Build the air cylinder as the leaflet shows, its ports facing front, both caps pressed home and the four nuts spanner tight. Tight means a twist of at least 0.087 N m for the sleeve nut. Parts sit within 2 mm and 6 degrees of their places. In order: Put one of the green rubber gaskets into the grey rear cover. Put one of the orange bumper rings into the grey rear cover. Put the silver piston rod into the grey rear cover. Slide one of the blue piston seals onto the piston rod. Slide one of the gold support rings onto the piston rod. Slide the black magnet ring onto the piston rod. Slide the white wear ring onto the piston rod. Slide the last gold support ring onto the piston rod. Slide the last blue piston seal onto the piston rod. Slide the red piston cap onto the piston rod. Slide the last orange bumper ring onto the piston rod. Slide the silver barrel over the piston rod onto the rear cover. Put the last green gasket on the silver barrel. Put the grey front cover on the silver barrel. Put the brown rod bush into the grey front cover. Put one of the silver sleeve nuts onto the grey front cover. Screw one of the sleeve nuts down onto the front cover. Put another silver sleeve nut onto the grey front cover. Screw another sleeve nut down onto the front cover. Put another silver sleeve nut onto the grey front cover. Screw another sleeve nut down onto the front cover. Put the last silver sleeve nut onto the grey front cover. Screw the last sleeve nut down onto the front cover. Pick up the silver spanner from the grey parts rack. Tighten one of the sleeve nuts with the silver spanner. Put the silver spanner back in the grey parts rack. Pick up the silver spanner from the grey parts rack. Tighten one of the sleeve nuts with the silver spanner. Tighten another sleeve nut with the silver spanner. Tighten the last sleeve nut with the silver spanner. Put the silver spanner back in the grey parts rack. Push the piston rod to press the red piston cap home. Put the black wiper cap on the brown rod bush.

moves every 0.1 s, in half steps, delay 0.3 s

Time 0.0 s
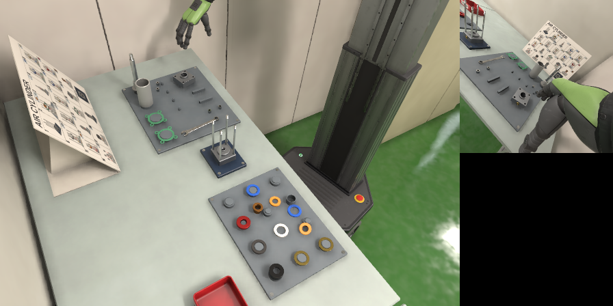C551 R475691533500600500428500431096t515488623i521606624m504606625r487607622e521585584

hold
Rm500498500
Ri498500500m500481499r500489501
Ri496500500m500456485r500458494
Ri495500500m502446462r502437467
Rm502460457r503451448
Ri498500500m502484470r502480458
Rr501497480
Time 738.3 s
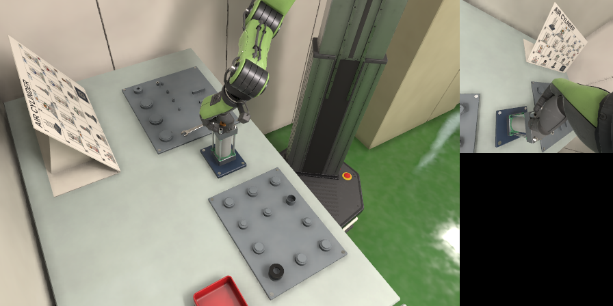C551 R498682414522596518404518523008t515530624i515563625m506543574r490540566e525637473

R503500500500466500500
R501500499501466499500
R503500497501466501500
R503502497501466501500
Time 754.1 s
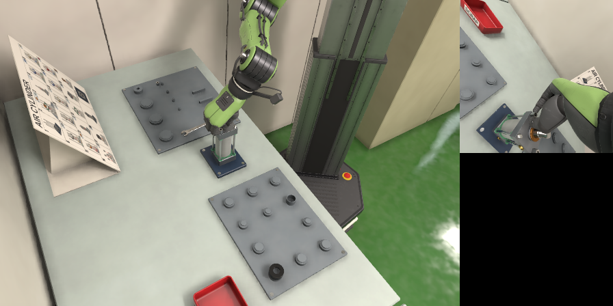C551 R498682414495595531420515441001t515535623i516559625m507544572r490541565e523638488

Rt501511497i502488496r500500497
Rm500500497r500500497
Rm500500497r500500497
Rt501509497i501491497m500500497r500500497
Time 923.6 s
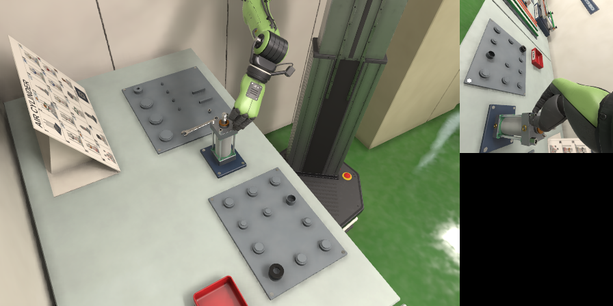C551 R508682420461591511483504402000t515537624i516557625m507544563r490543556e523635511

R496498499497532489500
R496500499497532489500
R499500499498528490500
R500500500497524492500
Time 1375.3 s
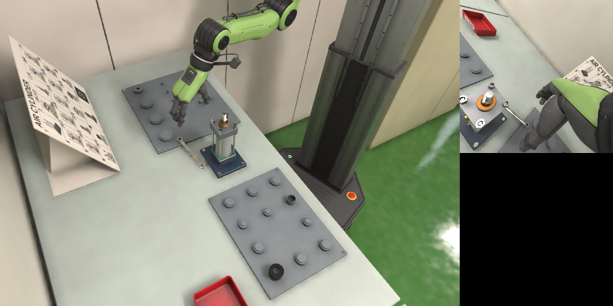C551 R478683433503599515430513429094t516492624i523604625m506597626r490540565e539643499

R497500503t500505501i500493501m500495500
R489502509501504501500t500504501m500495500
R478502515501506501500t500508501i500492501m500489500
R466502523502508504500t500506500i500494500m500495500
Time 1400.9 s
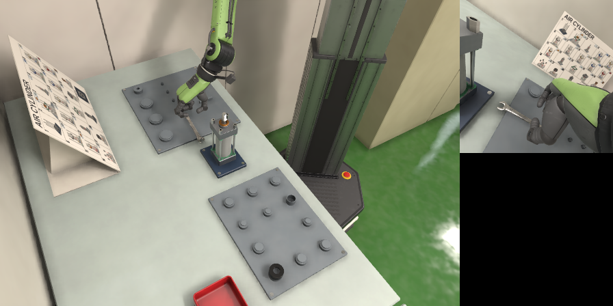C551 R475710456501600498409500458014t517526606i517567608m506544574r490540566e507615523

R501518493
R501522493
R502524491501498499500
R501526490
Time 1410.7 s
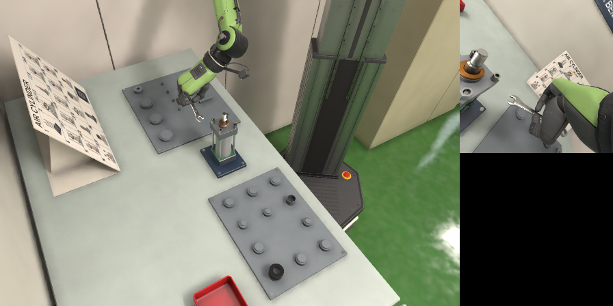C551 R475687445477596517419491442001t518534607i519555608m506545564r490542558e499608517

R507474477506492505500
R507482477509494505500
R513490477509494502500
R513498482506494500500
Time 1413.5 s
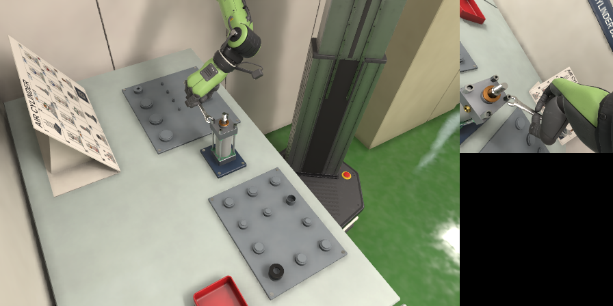C551 R481679436471593521427492432001t518534607i519555608m506545564r490542558e501613513

R498500493500484503500
R497500492499484501500
R498500493499484501500
R498498493501486501500
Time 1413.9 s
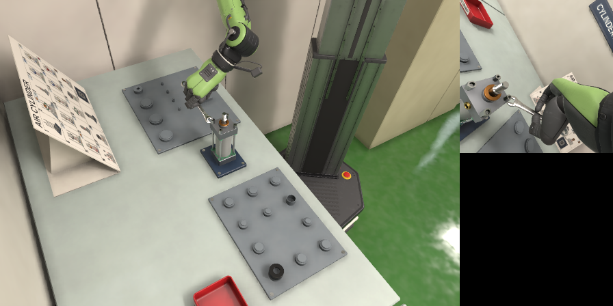C551 R480679435468593519433492426001t517534607i519555608m506545564r490542558e500611513

R500498494501488501500
R500500494500490500500
hold
R500498497500496500500
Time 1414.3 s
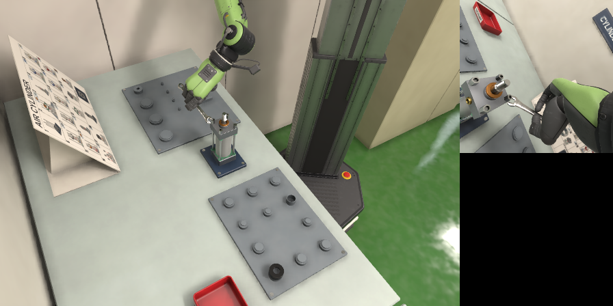C551 R479679433465592515443492418001t517534607i519555608m506545564r490542558e497607514

hold
hold
hold
R500500500500500500500
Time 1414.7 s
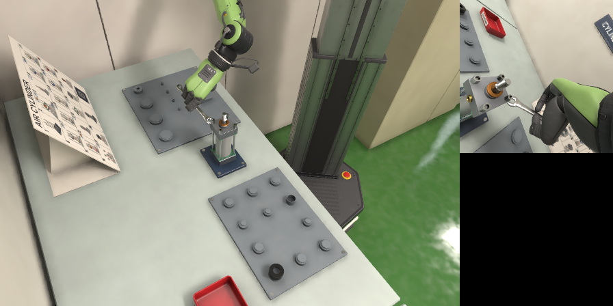C551 R479679432464593513447492416001t517534607i519555608m506545564r490542558e496605514

R500498500
R500496500
R499494499500500503500
R497492500502500504500
R497490500503500505500
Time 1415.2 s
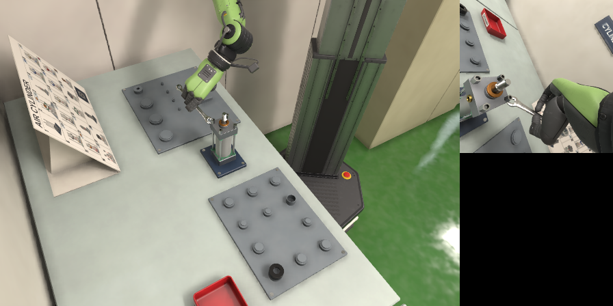C551 R479679432464592513447492416001t517534607i519555608m506545564r490542558e496605513

R501486499505498507500
R504484498505498507500
R505484497506500505500
R507486495506500505500
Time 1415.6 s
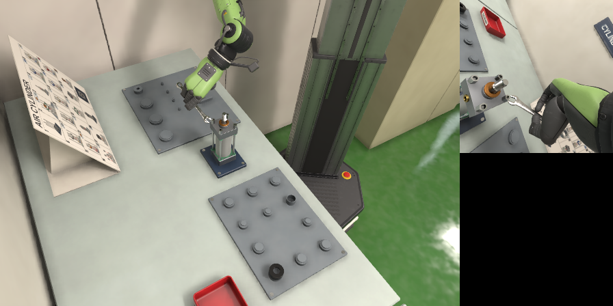C551 R478677432462592514447492415001t517534607i519555607m506545564r490542558e496604513

R510490495504500504500
R511492494504500504500
R510496495
R507496495503500503500
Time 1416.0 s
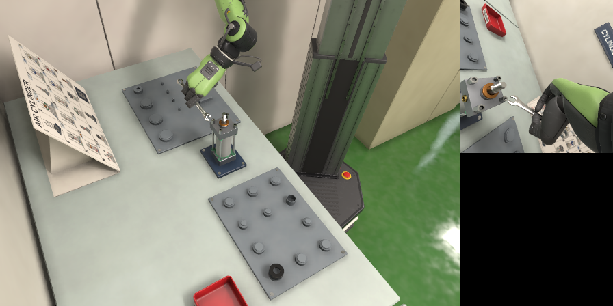C551 R479674432458589518448493415001t517534607i519555607m506545564r490542558e496606512

hold
R503500500
R503502500500500500500t500504498i500497498
hold
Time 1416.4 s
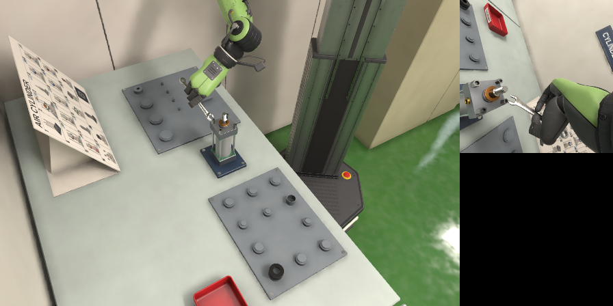C551 R481673431457588520448495415001t517534607i519555607m506545564r490542558e498609511

hold
R500498500
hold
hold
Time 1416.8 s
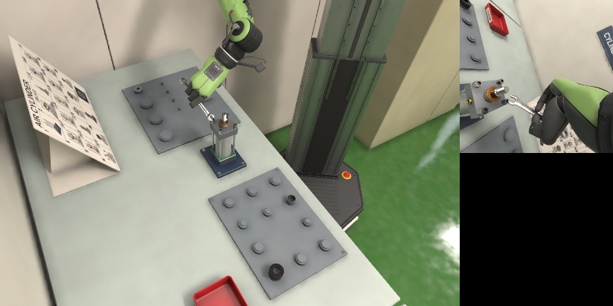C551 R481673431457588521448495414001t517534607i519555608m506545564r490542558e498610511

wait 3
R501500499501500501500
R501502499
R503504500503502500500
R503504500
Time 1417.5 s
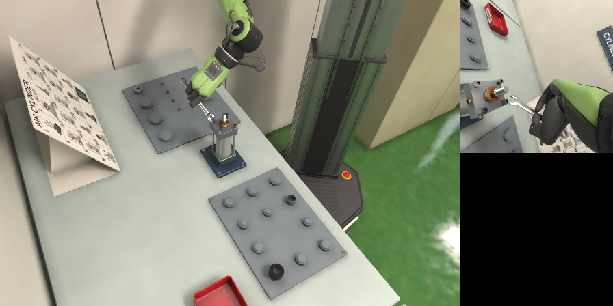C551 R481673431457588521448495414001t517534607i519555608m506545564r490542558e498610511

R503504500503500500500
R501504499
R500504500504500501500
hold
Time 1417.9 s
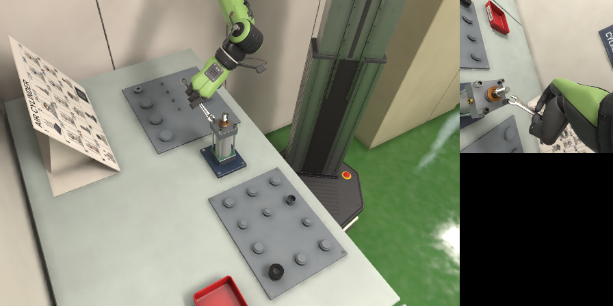C551 R481674431457588523448496415001t517534607i519555608m506545564r490542558e500612511

R500502500504500501500
R500502500504500501500
R500502500504502501500
R499502499504500501500
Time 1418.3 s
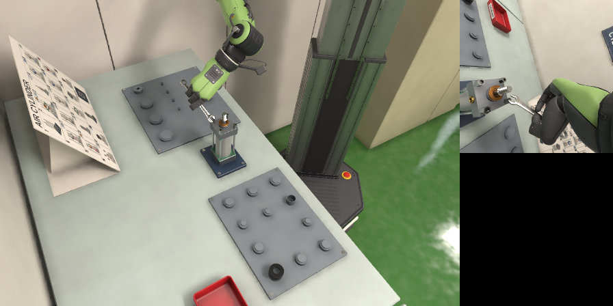C551 R481674431457587525448498415001t517534607i519555608m506545564r490542558e501614511

hold
R500500500501500501500
hold
hold
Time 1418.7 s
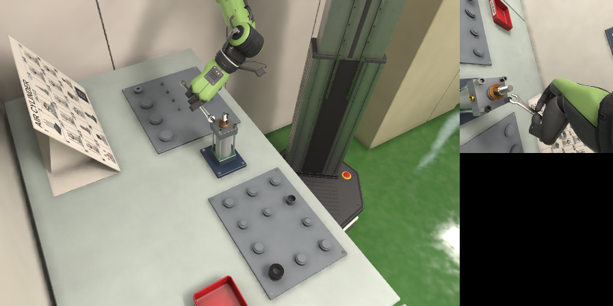C551 R481675431456586528448501415001t517534607i519555608m506545564r490542558e502616510

R500500500501498501500
R500498500
R500498500501498501500
R501498501
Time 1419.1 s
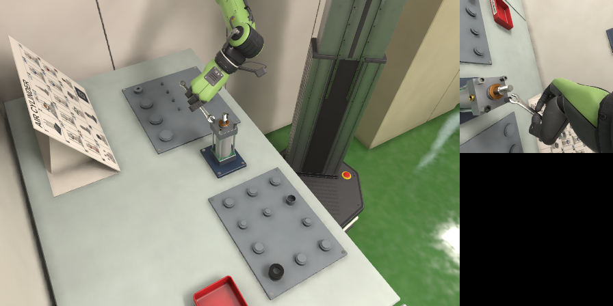C551 R481675431456585528448501415001t517534607i519555608m506545564r490542558e502616510

R503500500504500501500
R503500500
hold
R501500501
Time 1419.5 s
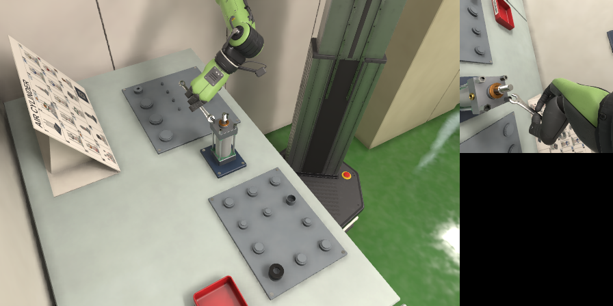C551 R481675431455585528449502414001t517534607i519555608m506545564r490542558e502616509

hold
R500502503
hold
hold
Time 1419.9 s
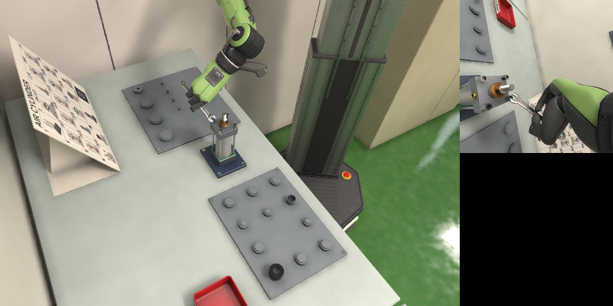C551 R481675431455584530449503414001t517534607i519555608m506545564r490542558e503617509

R501500501
R501502501
R501502501499500499500
R503502503
R502502504497500500500
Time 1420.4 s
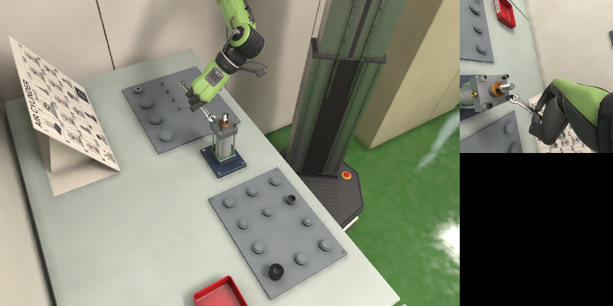C551 R481675431455584530449503414001t517534607i519555608m506545564r490542558e503617510

R500502503496500499500
R500502500
R501502501
R501504501497500500500
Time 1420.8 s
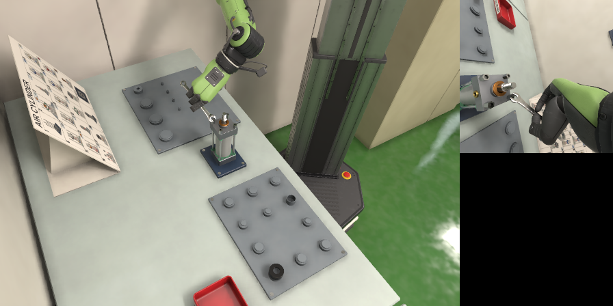C551 R481676432456585528449502414001t518534607i519555608m506545564r490542558e502615511

R500504500496500499500
R500504500496500499500
R500502500
hold
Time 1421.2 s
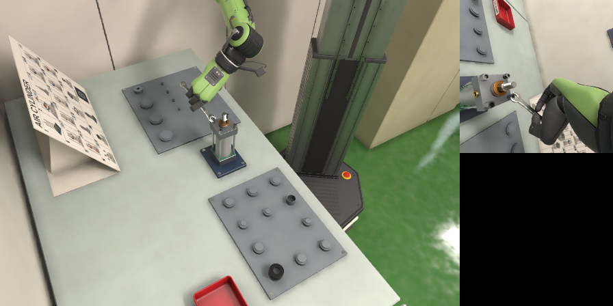C551 R481676432457586527449501414001t518534607i519555607m506545564r490542558e502615511

hold
R500500500500498500500
hold
R500500503497498500500
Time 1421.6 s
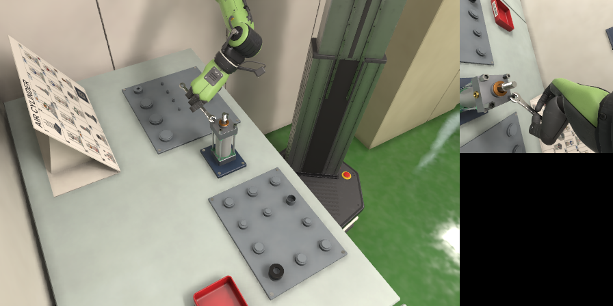C551 R481677432458587525449500414001t517534607i519555607m506545564r490542558e501614511

hold
hold
R501502501499500499500
hold
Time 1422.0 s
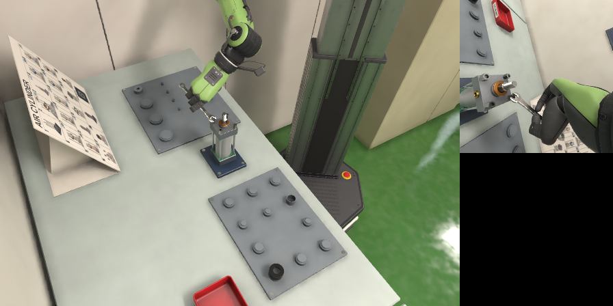C551 R481677432457587524450499414001t518534607i519555607m506545564r490542558e501613512

R501502501499500499500
R500502500496500499500
R499502499
R499502499496500499500
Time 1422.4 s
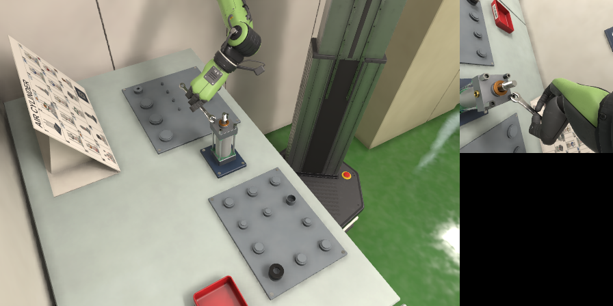C551 R481677432458588523450499414001t518534607i519555607m506545564r490542558e500613512

R499502499
R499502499499500499500
R500502500499500499500
R500502500
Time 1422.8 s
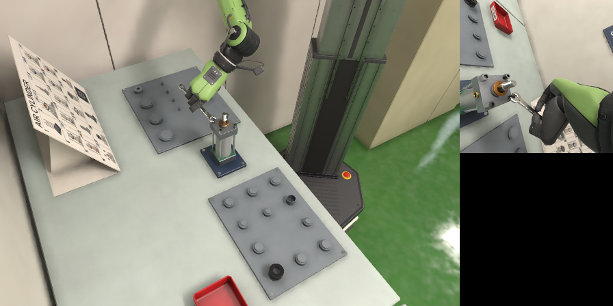C551 R481678432459589521450497414001t517534607i519555607m506545564r490542558e500611513

R500500500499500499500
R500500500
hold
hold
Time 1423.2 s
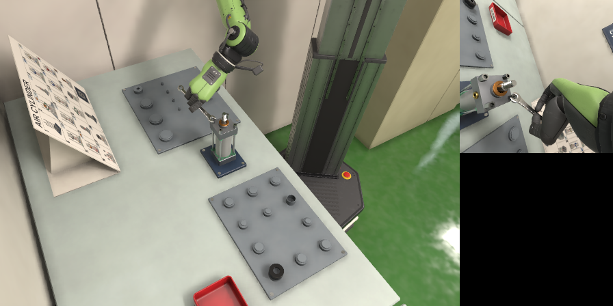C551 R480678432460589520450496414001t517534607i519555607m506545564r490542558e499611513

R500500497501500501500t501504497i500497499
R500500497503498503500
R500500497504498504500
R500498497506498503500
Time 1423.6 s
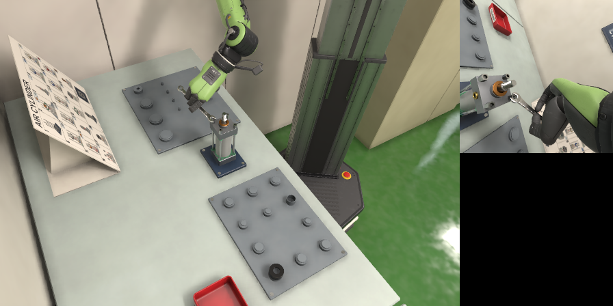C551 R480678432460589520450496414001t517534607i519555607m506545564r490542558e500611513

R500500497506498503500
hold
R500502500501502501500
R501502501
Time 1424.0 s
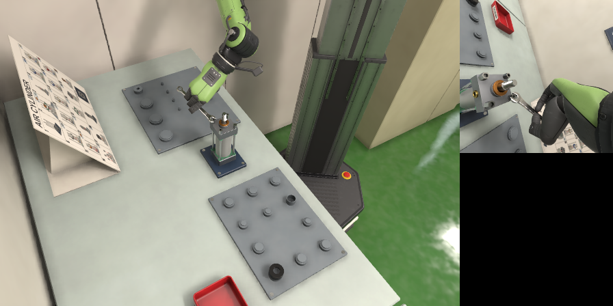C551 R480678432458588522451498413001t518534606i519555608m506545564r490542558e500613512

R503502503500504500500
R503502503500506500500
R501502501500508500500
R500502500500506500500
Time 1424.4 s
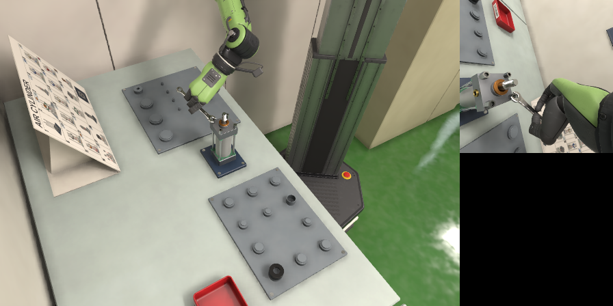C551 R480679432458588524450499414001t518534606i519555608m506545564r490542558e501614512

R501502499
R501502499500502500500
hold
hold
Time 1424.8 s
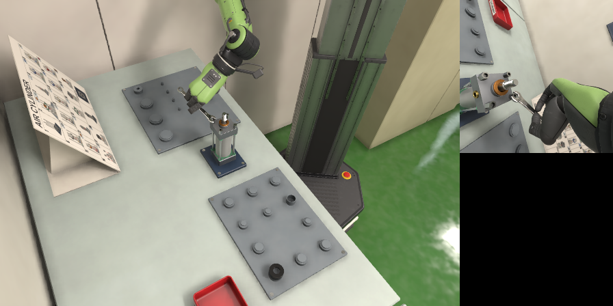C551 R480679432460588525446500416001t518534606i519555608m506545564r490542558e502615512

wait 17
R500498500
hold
hold
R497500500
hold
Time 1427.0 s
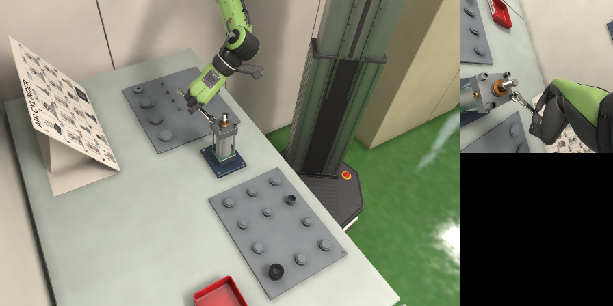C551 R480679432460588525446499416001t518534606i519555608m506545564r490542558e502615512

hold
R499502501
hold
hold
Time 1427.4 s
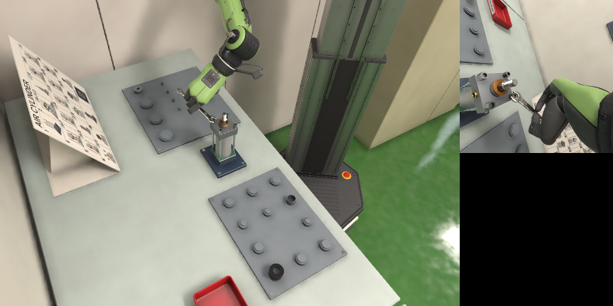C551 R480679432460588525446499416001t518534606i519555608m506545564r490542558e502615511

hold
hold
R499500499501498501500
R499500499501496501500
R499500499501496501500
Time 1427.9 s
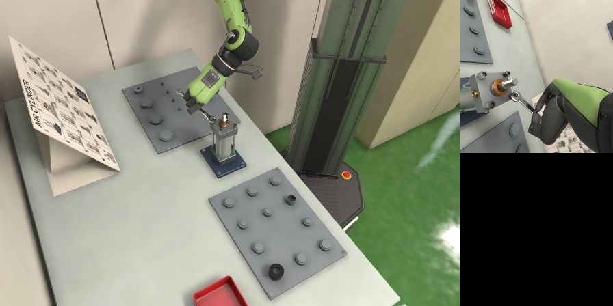C551 R480680432460588525446500416001t519534606i519555608m506545564r490542558e502615512

R500500500501496501500
R499500499501494501500
hold
R499500499500496500500
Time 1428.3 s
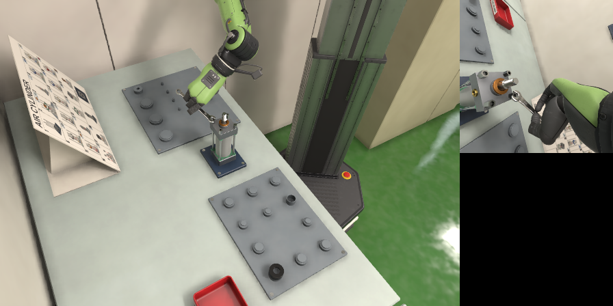C551 R479680432458587525448500414001t519534606i519555608m506545564r490542558e502615512

hold
R500498500500498500500
hold
R500500500
